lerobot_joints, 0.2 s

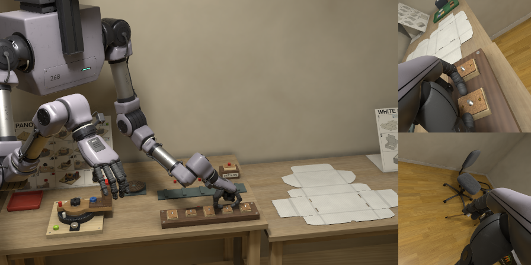R joints 19 17 123 -164 104 -171, 488 -203 1243, 0 0 -100, 100 0 0, 96, tips 15 -12 123, 26 105 124, 5 106 125, -16 106 122, -40 102 103. L joints 1 4 65 -36 -51 79, 428 383 870, 1 -1 -100, -52 -86 0, 17, tips 15 -24 109, 23 -66 110, 5 -45 65, -12 -43 57, -28 -39 52. Torso joints 783. Base. Camera 1451 -933 1879, -61 69 -38, 76 65 -2
{"right_j1.pos": 19.1, "right_j2.pos": 16.5, "right_j3.pos": 123.2, "right_j4.pos": -163.8, "right_j5.pos": 103.9, "right_j6.pos": -170.7, "right_grip.pos": 100, "right_thumb_x.pos": 15.0, "right_thumb_y.pos": -12.0, "right_thumb_z.pos": 123.1, "right_index_x.pos": 25.9, "right_index_y.pos": 105.4, "right_index_z.pos": 124.4, "right_middle_x.pos": 5.0, "right_middle_y.pos": 106.2, "right_middle_z.pos": 125.3, "right_ring_x.pos": -16.1, "right_ring_y.pos": 106.2, "right_ring_z.pos": 121.7, "right_little_x.pos": -39.7, "right_little_y.pos": 102.0, "right_little_z.pos": 103.2, "left_j1.pos": 0.9, "left_j2.pos": 3.6, "left_j3.pos": 65.0, "left_j4.pos": -36.0, "left_j5.pos": -51.0, "left_j6.pos": 79.1, "left_grip.pos": 17, "left_thumb_x.pos": 15.3, "left_thumb_y.pos": -23.9, "left_thumb_z.pos": 108.6, "left_index_x.pos": 22.6, "left_index_y.pos": -66.3, "left_index_z.pos": 109.7, "left_middle_x.pos": 5.0, "left_middle_y.pos": -44.6, "left_middle_z.pos": 64.6, "left_ring_x.pos": -11.7, "left_ring_y.pos": -42.7, "left_ring_z.pos": 57.0, "left_little_x.pos": -27.6, "left_little_y.pos": -39.5, "left_little_z.pos": 51.9, "t1.pos": 782.8, "forward.pos": 0.0, "left.pos": 0.0, "turn_left.pos": 0.0}

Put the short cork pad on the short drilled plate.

{"right_j1.pos": 19.1, "right_j2.pos": 16.6, "right_j3.pos": 123.2, "right_j4.pos": -163.8, "right_j5.pos": 103.9, "right_j6.pos": -170.7, "right_grip.pos": 100, "right_thumb_x.pos": 15.0, "right_thumb_y.pos": -11.9, "right_thumb_z.pos": 123.1, "right_index_x.pos": 25.9, "right_index_y.pos": 105.4, "right_index_z.pos": 124.4, "right_middle_x.pos": 5.0, "right_middle_y.pos": 106.2, "right_middle_z.pos": 125.3, "right_ring_x.pos": -16.1, "right_ring_y.pos": 106.2, "right_ring_z.pos": 121.8, "right_little_x.pos": -39.7, "right_little_y.pos": 102.0, "right_little_z.pos": 103.2, "left_j1.pos": 0.9, "left_j2.pos": 3.6, "left_j3.pos": 65.0, "left_j4.pos": -36.0, "left_j5.pos": -51.0, "left_j6.pos": 79.1, "left_grip.pos": 23, "left_thumb_x.pos": 15.3, "left_thumb_y.pos": -20.3, "left_thumb_z.pos": 108.6, "left_index_x.pos": 22.6, "left_index_y.pos": -71.1, "left_index_z.pos": 109.7, "left_middle_x.pos": 5.0, "left_middle_y.pos": -43.6, "left_middle_z.pos": 70.1, "left_ring_x.pos": -11.7, "left_ring_y.pos": -40.7, "left_ring_z.pos": 62.0, "left_little_x.pos": -27.6, "left_little_y.pos": -38.5, "left_little_z.pos": 55.9, "t1.pos": 782.8, "forward.pos": 0.0, "left.pos": -0.1, "turn_left.pos": 0.0}
